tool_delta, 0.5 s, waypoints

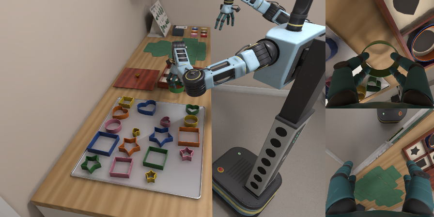R 414 428 1421, 0 100 0, -78 0 -63, 112, tips 19 -66 131, 19 66 131, -19 66 131, -19 -66 131. L 79 643 1030, 0 100 0, 77 0 63, 45, tips 18 31 131, 19 -30 131, -19 -29 131, -19 31 131. Base. Camera 1589, 0 63 78, 100 0 0

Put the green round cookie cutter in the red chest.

R500500500500500500500 L521612500500500500551t502524499i500473498m500465497r500523499 B500500500
